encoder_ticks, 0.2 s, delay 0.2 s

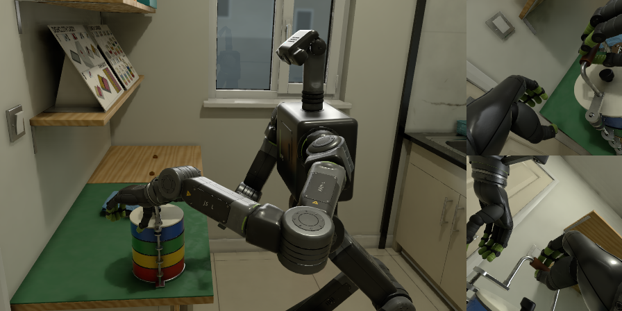R joints 27 0 -66 102 -89 -60 75, 468 101 257, 99 3 -14, 13 10 99, 12, tips 16 33 125, 21 61 125, 4 60 126, -12 57 121, -28 57 109. L joints 68 65 -62 112 72 -42 12, 527 215 224, 28 -20 -94, -77 55 -34, 50, tips 15 -15 125, 21 -79 126, 4 -80 125, -13 -79 122, -27 -82 109. Torso joints 271. Base. Camera 384 1144 700, -11 -94 -31, -99 11 3
2355,2048,1301,3210,1031,1360,2902,12,16,33,125,21,61,125,4,60,126,-12,57,121,-28,57,109,2824,2789,1340,3318,2869,1572,2182,50,15,-15,125,21,-79,126,4,-80,125,-13,-79,122,-27,-82,109,271,0,0,2048

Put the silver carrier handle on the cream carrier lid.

2353,2049,1298,3205,1025,1358,2911,0,16,55,117,21,50,121,4,53,123,-12,55,121,-27,58,109,2824,2789,1340,3318,2869,1572,2182,50,15,-15,125,21,-79,126,4,-79,125,-13,-80,122,-27,-81,109,271,0,0,2048
